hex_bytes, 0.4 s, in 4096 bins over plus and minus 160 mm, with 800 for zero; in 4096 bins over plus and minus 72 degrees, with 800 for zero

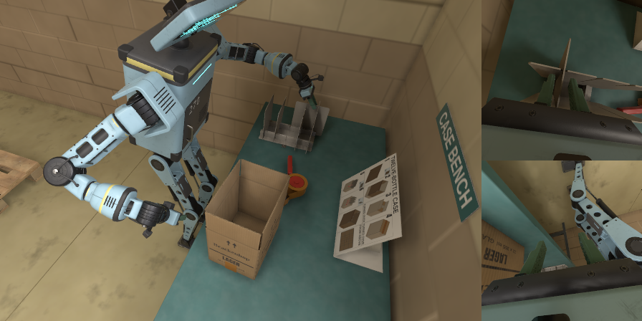R -225 963 622, 24 82 53, -91 0 41, 60. L 437 866 1275, 52 84 -18, -33 1 -94, 26. Base. Camera 1070, 3 72 70, 100 -4 0

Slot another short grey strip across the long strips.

8008008008008008007498088985A37187F7961AF4800800800
